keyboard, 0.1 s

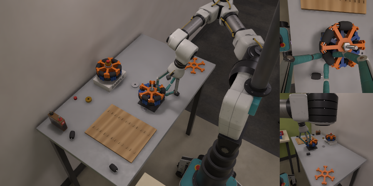R 128 1037 905, -27 96 3, -39 -14 91, 31, tips 0 -21 199, 23 13 200, -17 9 199. Base. Camera 1931, 0 76 65, 100 0 0

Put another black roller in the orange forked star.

> z11 thumb 0 -6 0 index 3 2 -1 middle -5 3 0
